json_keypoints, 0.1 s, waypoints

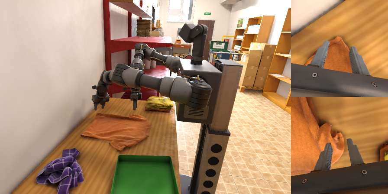R 411 -179 878, 0 0 -100, 0 -100 0, 32. L 665 -124 874, 29 -31 -91, -73 -69 0, 44. Base. Camera 209 978 1414, 10 -93 -36, -99 -13 4
{"right": {"points": [410.1, -179.7, 997.7, 410.6, -153.2, 877.8, 410.4, -205.3, 877.6]}, "left": {"points": [630.0, -87.0, 982.9, 641.5, -146.0, 874.2, 688.2, -101.8, 874.1]}, "base": [0.0, 0.0, 0.000]}

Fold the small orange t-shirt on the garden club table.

{"right": {"points": [411.4, -179.8, 994.4, 412.3, -153.4, 874.5, 412.2, -205.5, 874.3]}, "left": {"points": [633.0, -87.7, 979.4, 644.2, -146.6, 870.6, 690.9, -102.4, 870.4]}, "base": [-0.5, 0.0, 0.000]}
